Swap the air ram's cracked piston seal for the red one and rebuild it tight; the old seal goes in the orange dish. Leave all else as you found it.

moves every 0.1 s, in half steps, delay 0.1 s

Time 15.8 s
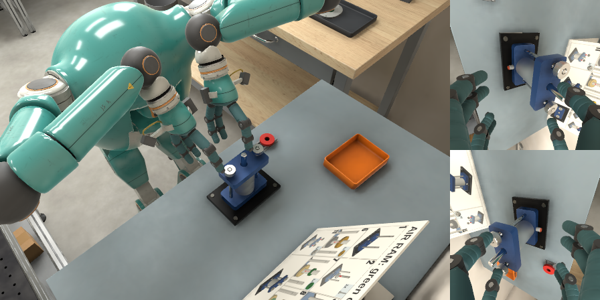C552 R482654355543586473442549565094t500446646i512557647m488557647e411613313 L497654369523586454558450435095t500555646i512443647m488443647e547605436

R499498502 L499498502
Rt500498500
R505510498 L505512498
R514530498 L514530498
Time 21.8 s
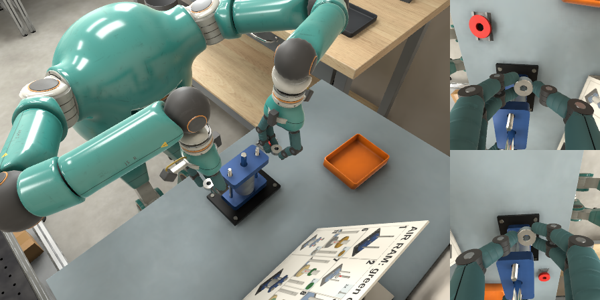C552 R481663344506600506433500574016t500483645i512517646m488517646e409620311 L523663368494600494567500425016t500517645i512484647m488484647e555619441

R477580492t500509497m500492497e476550484 L524580509
R488576497e490548489 L514576504
R496556498e496530494 L505556503
R498532499 L499532502
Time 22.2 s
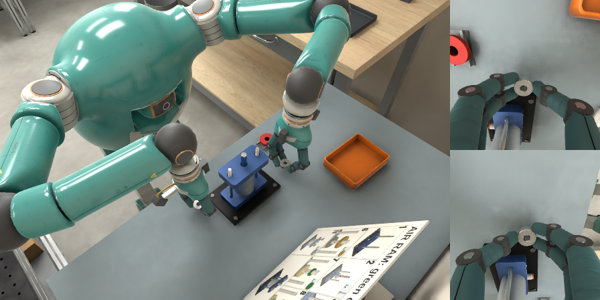C552 R476680343506600506433500574016t500483645i512516646m488516646e405629308 L528680370494600494567500425016t500517645i512484647m488484647e557626444

R500514500
R500504500 L500504500
hold
hold
R501502498t500507497i500495498m500494498 L500504500t500492497i500507498m500507498
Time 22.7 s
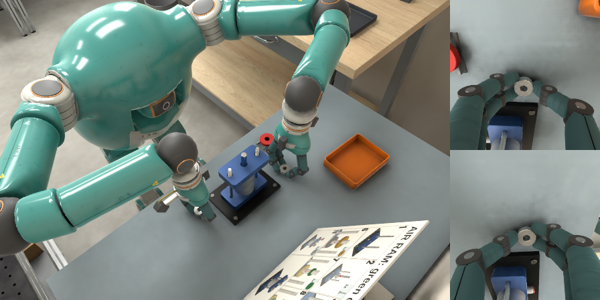C552 R476682343506600506433500574016t500483645i512516646m488516646e405630308 L528682370494600494567500425016t500517645i512484646m488485647e557626444

Rt500502499i500498499m500498499 Lt500497499i500502499m500502499
Rt500499500i500501500m500501500 Lt500501500i500499500m500499500
R501498498t500498500i500502500m500502500 L498500499t500502500i500497500m500498500
R500480500t500497500i500504500m500503500 L498480499t500503500i500496501m500497500
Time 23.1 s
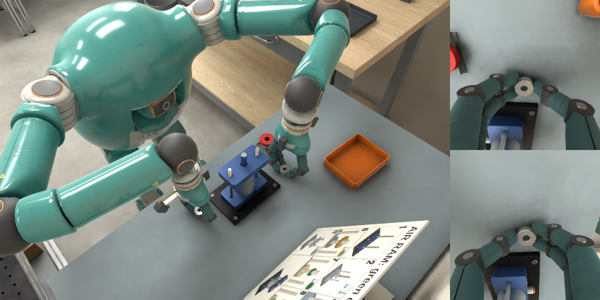C552 R476682342506600506433500574019t500481645i512518646m488518646e405630308 L528682370494600494567500425019t500519646i512483646m488483647e557626444

R500456500t500496500i500504500m500504500 L499456497t500503500i500495501m500496500
R498426499t500488500i500512500m500512500 L501424498500500500500t500511500i500488500m500488500
R500404500t500482501i500518501m500518501 L498404499t500519500i500481500m500480500
R501396494499500502500e509450513 L495394497t500519500i500481500m500480500
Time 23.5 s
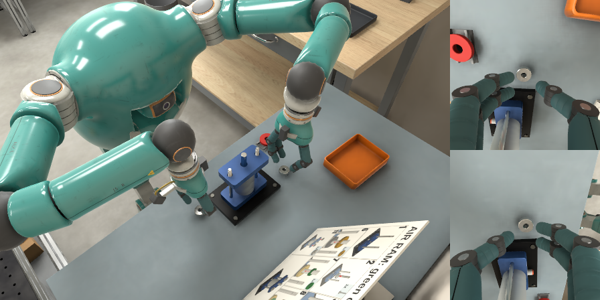C552 R476668342507600506433500575041t500470645i512528646m488528647e405624309 L527667370494600494567500425041t500530646i512472647m488472647e556620443

R502396486498500504500m500510500e510446516 L487394494501500498500
R504398473495500506500e516448518 L468404483504500497500
R504406464492500507500e513438524 L446416470504500495500
R503430466494500508500e509442524 L428440460505500494500
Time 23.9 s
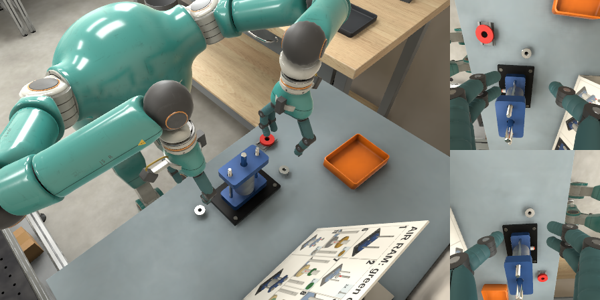C552 R477646337503600503433500575059t500462646i512537647m488538647e408611314 L521647366495600496567500425065t500542646i512460647m488459647e549610435

R502452472495500506500e504456520 L416462452505500494500
R501478485e501476512 L417496455507500494500
R503492495 L427522462504500495500
L457552478
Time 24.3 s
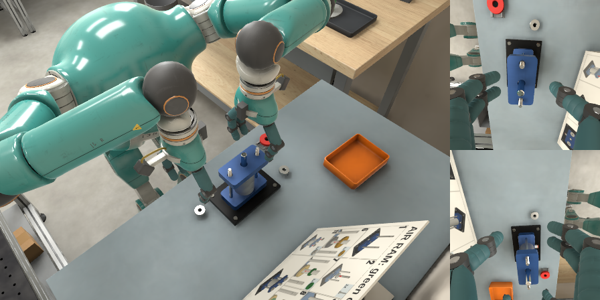C552 R477639333500600501433499575059t500462646i512537647m488538647e409605316 L504644357500600500567500425066t500542646i512459647m488459647e538606420

L488570492
L502560501500500500500
R500500500 L502534501
hold
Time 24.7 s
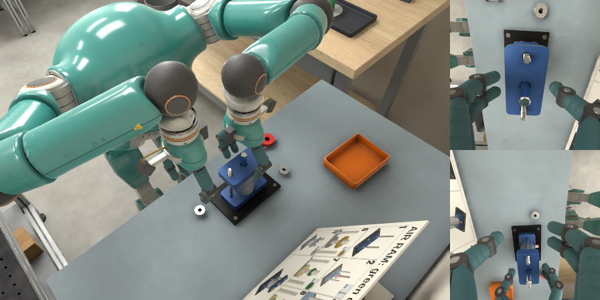C552 R477639333500600500433500575059t500462646i512537647m488538647e409605316 L502656356500600500567500425066t500542646i512459647m488459647e540611419

L500504500
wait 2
Lt500496500i500504500m500504500
L500502500t500488500i500512500m500512500
Lt500488500i500512500
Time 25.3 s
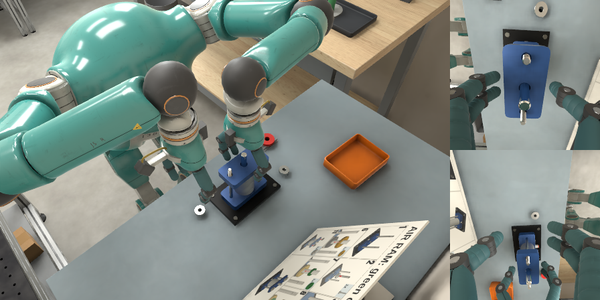C552 R477639333500600500433500575059t500462646i512537647m488538647e409605316 L502656356500600500567500425062t500540646i512461647m488461647e540612419

Lt500496500i500503500m500503500
Lt500495499i500504499m500503499
Lt500487497i500509498m500509498
Lt500480494i500515496m500515496
L500498500
L500492500t500479494i500517496m500517496
L498482499
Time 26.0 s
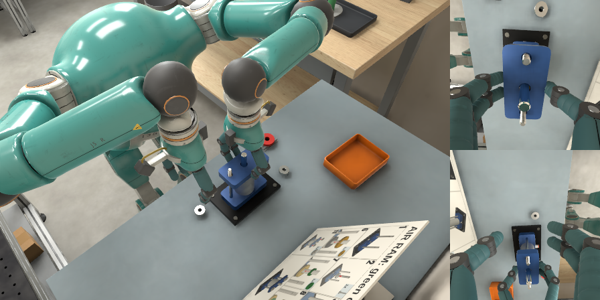C552 R477639333500600501433500575059t500462646i512537647m488538647e409605316 L502656356500600500567500425049t500533645i512467646m488467646e540611419

L497462501
L500446500
L500436500
R503500504 L503440504e484464506
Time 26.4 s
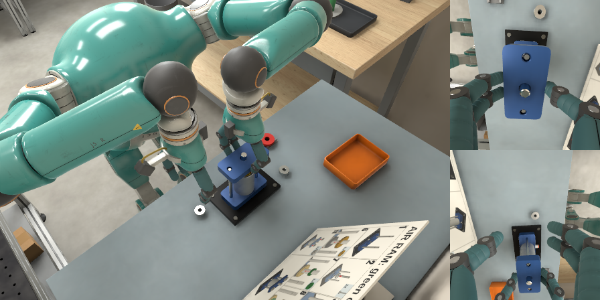C552 R477639333500600500433500575059t500462646i512537647m488538647e409605316 L502648356500600500567500425048t500533645i512467646m488467646e538607419

R516502514 L523460522e503462532
R533502529 L547484542e525476554
R558500551 L561514558e546502568
R574500568 L569536565
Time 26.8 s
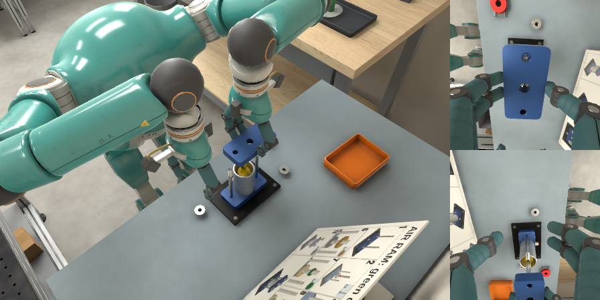C552 R482639337500600501433499575059t500462646i512537647m488538647e416604319 L509641362500600500567500425048t500532645i512467646m488467646e542603429

R580500575 L571546566
R577506571 L571546564
R559536554e557506529 L571548566
R537568535e532522508 L569548565
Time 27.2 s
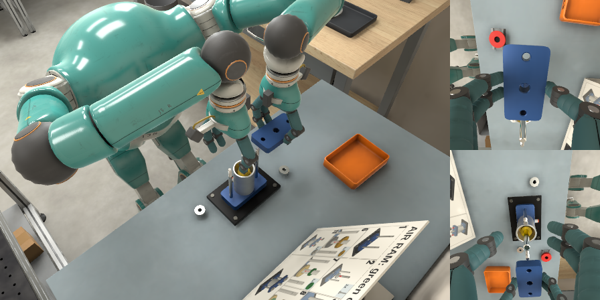C552 R499641353500600500433499575059t500462646i512538647m488538647e433604327 L524651376500600500567500425048t500533645i512467646m488467646e553610446

R516586514e513532491 L564550561
R505586504 L559556558
R500564500 L552562549
R498542499 L543572540
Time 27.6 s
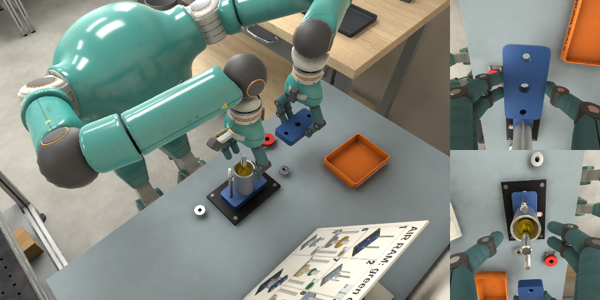C552 R502658356500600500433500575059t500462646i512538647m488538647e435611325 L538663389500600500567500425048t500533645i512467646m488467646e558616462

R498518499 L528576524
L515572511
L505552504
L502530501
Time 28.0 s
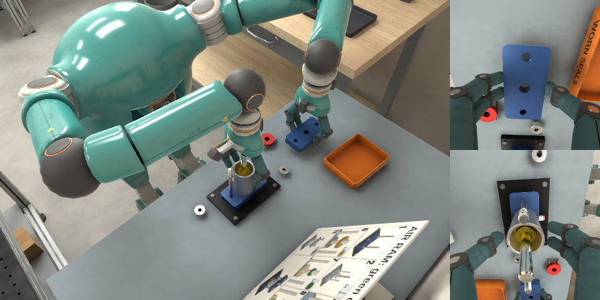C552 R502662356500600500433500575059t500462646i512538647m488538647e435612324 L543679394500600500567500425048t500533645i512467646m488467646e559622467

L500512500
hold
hold
R500502500t500505500i500496500m500496500 L500502500t500485496i500513498m500512498
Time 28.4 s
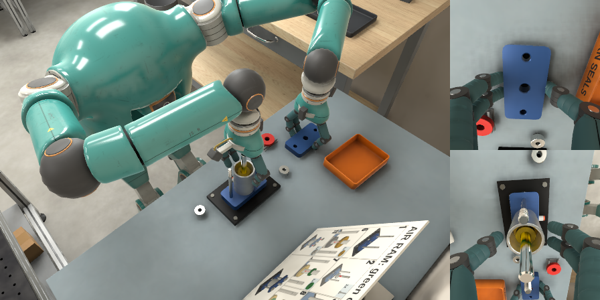C552 R502662356500600500433500575059t500462646i512538647m488538647e435612324 L543682394500600500567500425048t500533645i512467646m488467646e560623467

R500504500t500512500i500488500m500488500 Lt500495499i500504499m500504499
Rt500513500i500488500m500488500 Lt500501500i500499500m500499500
Rt500508500i500488500m500488500 L500496500t500502500i500498500m500498500
Rt500502499i500499500m500499500 L500476500t500503500i500497500m500497500
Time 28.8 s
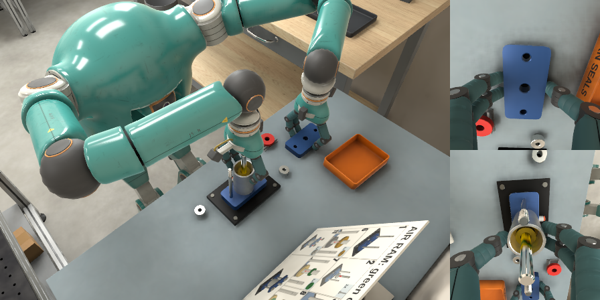C552 R502662356500600501433500575041t500470647i512529647m488529647e435612324 L543682394500600500567500425052t500535645i512466646m488466646e560623467

Rt500509497i500495498m500496498 L499454497499500502500t500504500i500496500m500496500
R500492500t500516495i500491497m500491497 L493434490492500507500t500508500i500493500m500493500
R500480500t500519494i500487496m500487496 L485426484485500517500
R502456501m500487497 L481436480480500524500
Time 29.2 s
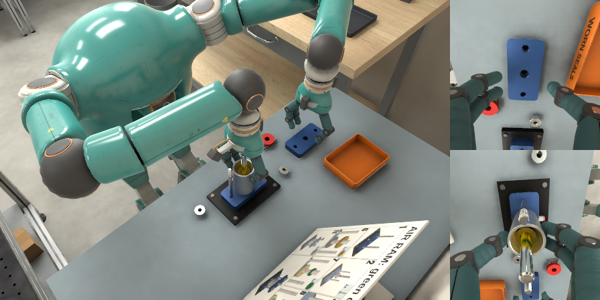C552 R502660356500600501433499575040t500472645i512529647m488529646e435611324 L542669392494600495567500425065t500542645i512460646m488460646e559620468

R502436501i500486497m500486497 L477456478477500527500
R502426501i500487497e500462520 L473468477473500529500
R500422500 L474470475473500529500
R500420500 L474470475473500529500
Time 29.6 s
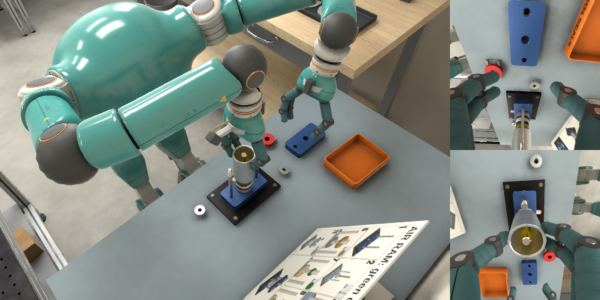C552 R502645356500600501433500575039t500472645i512528647m488529646e435605328 L536661387474594477566500425068t500543645i512458646m488458646e559620473

R500422500 L474470475474500527500
R500424500 L479478479480500524500e499502517
R495428497 L485484484485500517500
R469464481e472482494 L493492492
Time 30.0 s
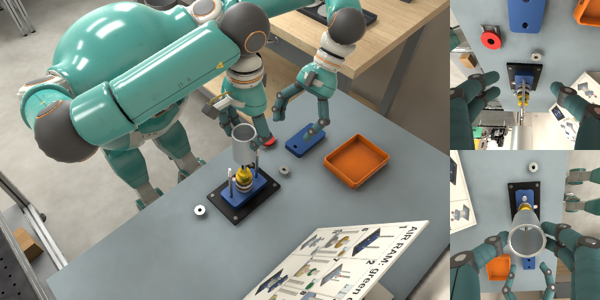C552 R502629355500600501433500575039t500472645i512528647m488529646e436598333 L531655382458583463567500425068t500543645i512458646m488458646e559621477

R441506461e442502459
R424536449e423520442
R424552449e419530442
R425560452e415534447
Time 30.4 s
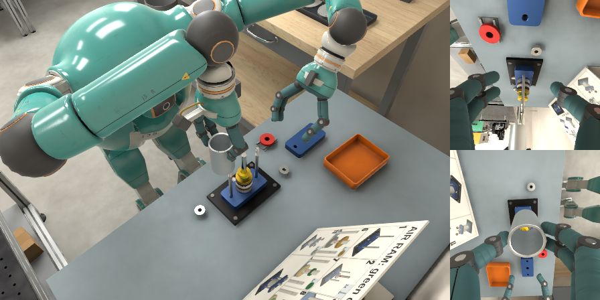C552 R487635346500600500433500575039t500472645i512528647m488529646e421601322 L530655381458582462567500425068t500543645i512458646m488458646e559622477

R424560451
R424562451
R429564453
R437568460 L500500500
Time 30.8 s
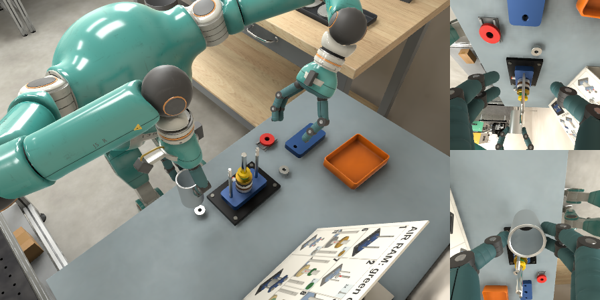C552 R471648336500600500433500575039t500472645i512528647m488529646e402609313 L530655381458582462567500425068t500543645i512458646m488458646e559622477

R447574466e432532484
R465578479e452528489
R481576489e473526492
R494558495
